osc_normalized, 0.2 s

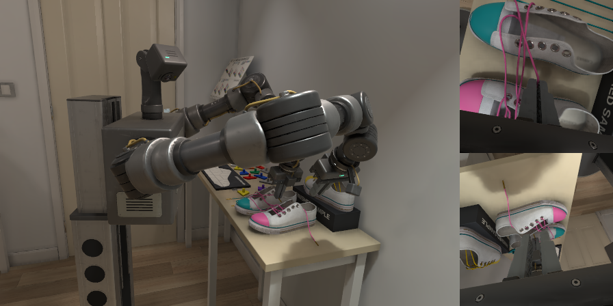R 529 -166 214, -19 55 -81, -95 -31 0, 12. L 483 78 101, -11 34 -93, 95 32 0, 2. Base. Camera 228 -906 507, 7 97 -25, 100 -6 4

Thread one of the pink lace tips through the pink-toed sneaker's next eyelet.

[0.000, 0.000, 0.000, 0.000, 0.000, 0.000, 0.77, -0.017, 0.001, -0.002, 0.000, 0.000, 0.035, 0.90, 0.000, 0.000, 0.000]
